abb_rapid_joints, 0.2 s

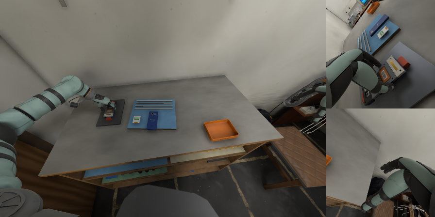R joints 56 113 -47 114 -102 58 -167, 460 -428 218, 0 0 -100, 100 0 0, 81, tips 13 -10 103, 18 89 104, 3 90 105. L joints 43 73 -37 77 140 -86 -49, 499 385 35, 0 0 -100, -23 97 0, 27, tips 13 -11 104, 13 -65 105, 6 -36 60. Torso joints 236. Base. Head 8 41. Camera 145 12 509, 65 11 -75, 15 -99 -2
T_ROB_R: MoveAbsJ [56.3,113.2,-47.2,114.4,-102.0,57.9,-167.2], vmax, fine, tool0;
T_ROB_R: g_MoveTo 80.6;
T_ROB_R: Set_thumb [12.6,-10.3,103.3];
T_ROB_R: Set_index [17.8,89.0,104.3];
T_ROB_R: Set_middle [3.4,89.6,105.3];
T_ROB_L: MoveAbsJ [43.5,72.7,-36.9,76.8,139.9,-85.9,-49.3], vmax, fine, tool0;
T_ROB_L: g_MoveTo 27.3;
T_ROB_L: Set_thumb [13.1,-10.7,104.4];
T_ROB_L: Set_index [12.7,-65.0,105.2];
T_ROB_L: Set_middle [5.6,-36.2,59.9];
Set_torso [236.4];
Set_base [0.0,0.0,0.0];
Set_head [8.5,41.1];

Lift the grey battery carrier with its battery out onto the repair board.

T_ROB_R: MoveAbsJ [56.3,113.2,-47.2,114.4,-102.1,58.0,-167.2], vmax, fine, tool0;
T_ROB_L: MoveAbsJ [45.0,72.9,-38.3,77.7,137.9,-86.5,-46.7], vmax, fine, tool0;
T_ROB_L: g_MoveTo 12.2;
T_ROB_L: Set_thumb [15.0,-42.1,96.5];
T_ROB_L: Set_index [16.7,-35.0,95.2];
T_ROB_L: Set_middle [5.6,-36.2,57.8];
Set_base [0.0,-0.1,0.0];
